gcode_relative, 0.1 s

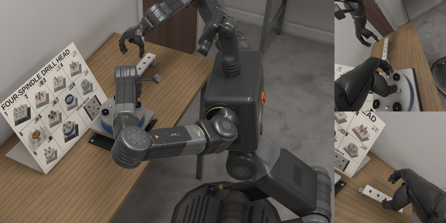R 471 -198 182, 0 1 -100, 97 -25 0, 59, tips 15 10 124, 24 84 125, 6 84 125, -10 40 66, -21 39 60. L 389 46 161, 0 0 -100, -20 98 0, 36, tips 15 -21 125, 24 -72 125, 6 -72 125, -10 -41 66, -21 -39 60. Camera -45 1357 1391, 17 -71 -68, -97 -23 0

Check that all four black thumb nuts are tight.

T1 G91 G1 X0.0 Y0.0 Z0.0 A0.0 B0.0 C0.0 S59.2
T2 G91 G1 X0.8 Y3.8 Z0.6 A0.2 B0.1 C4.1 S36.2
